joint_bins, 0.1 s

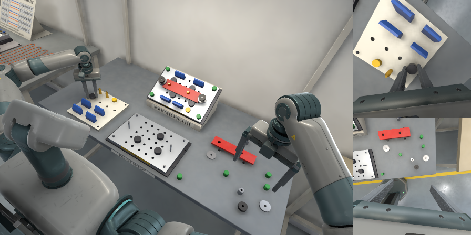R joints 149 69 -111 114 -57 113 -118, 402 -420 313, 0 0 -100, -25 -97 0, 128. L joints 88 70 -83 99 90 -95 -107, 558 504 41, 0 0 -100, -71 71 0, 35. Torso joints 621. Base. Camera -45 -347 867, 64 31 -71, 52 -85 9

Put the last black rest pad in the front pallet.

128 128 128 128 128 128 128 255 133 123 128 128 131 124 133 1 129 128 128 128
